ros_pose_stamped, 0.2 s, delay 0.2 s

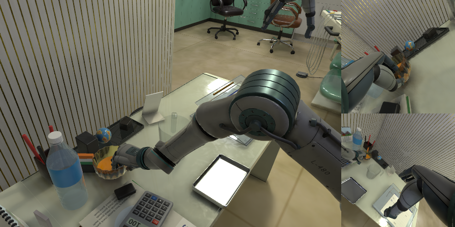R 474 0 1263, 0 0 -100, 90 44 0, 93, tips 15 -10 122, 21 103 119, 4 105 123, -13 105 119, -28 101 98. L 645 432 826, 32 13 -94, -87 -37 -34, 6, tips 16 -35 122, 21 -57 122, 4 -55 123, -12 -59 119, -27 -64 108. Camera 110 644 1433, 66 -49 -57, -57 -82 3
right_pose: {position: {x: 0.4737, y: -0.0003, z: 1.2625}, orientation: {x: 0.531, y: 0.847, z: 0.000, w: 0.000}}
right_gripper: {position: 0.0931}
right_thumb: {thumb_x: 0.0148, thumb_y: -0.0097, thumb_z: 0.1220}
right_index: {index_x: 0.0213, index_y: 0.1034, index_z: 0.1191}
right_middle: {middle_x: 0.0039, middle_y: 0.1049, middle_z: 0.1229}
right_ring: {ring_x: -0.0126, ring_y: 0.1054, ring_z: 0.1195}
right_little: {little_x: -0.0284, little_y: 0.1015, little_z: 0.0984}
left_pose: {position: {x: 0.6448, y: 0.4321, z: 0.8262}, orientation: {x: -0.821, y: 0.544, z: -0.098, w: 0.142}}
left_gripper: {position: 0.0060}
left_thumb: {thumb_x: 0.0155, thumb_y: -0.0350, thumb_z: 0.1224}
left_index: {index_x: 0.0212, index_y: -0.0570, index_z: 0.1215}
left_middle: {middle_x: 0.0042, middle_y: -0.0551, middle_z: 0.1229}
left_ring: {ring_x: -0.0123, ring_y: -0.0591, ring_z: 0.1192}
left_little: {little_x: -0.0271, little_y: -0.0641, little_z: 0.1079}

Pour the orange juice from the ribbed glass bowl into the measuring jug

right_pose: {position: {x: 0.4738, y: -0.0001, z: 1.2625}, orientation: {x: 0.531, y: 0.847, z: 0.000, w: 0.000}}
left_pose: {position: {x: 0.6448, y: 0.4324, z: 0.8261}, orientation: {x: -0.822, y: 0.543, z: -0.099, w: 0.142}}
left_gripper: {position: 0.0000}
left_thumb: {thumb_x: 0.0207, thumb_y: -0.0726, thumb_z: 0.1007}
left_index: {index_x: 0.0202, index_y: -0.0380, index_z: 0.1148}
left_middle: {middle_x: 0.0052, middle_y: -0.0444, middle_z: 0.1175}
left_ring: {ring_x: -0.0124, ring_y: -0.0521, ring_z: 0.1192}
left_little: {little_x: -0.0273, little_y: -0.0600, little_z: 0.1080}
